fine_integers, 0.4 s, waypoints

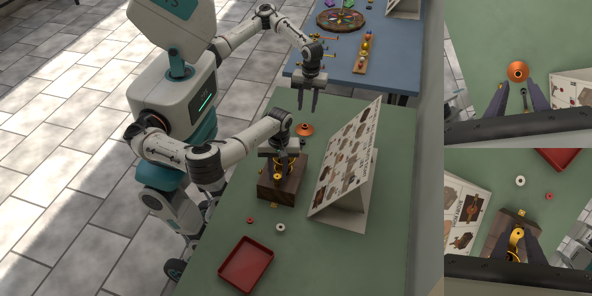R 432 -71 132, 0 0 -100, -95 -30 0, 32. L 435 323 128, 0 0 -100, 100 2 0, 43. Base. Camera 650 -856 1093, -33 62 -71, 92 39 -8
43156,-7094,13159,-25331,18506,-9,3208,43538,32335,12785,22010,22391,-51,4263,0,0,0

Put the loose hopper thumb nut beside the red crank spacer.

43130,-7070,13167,-23360,21006,24,1308,43563,32336,12812,22013,22388,-61,4263,-2,3,2
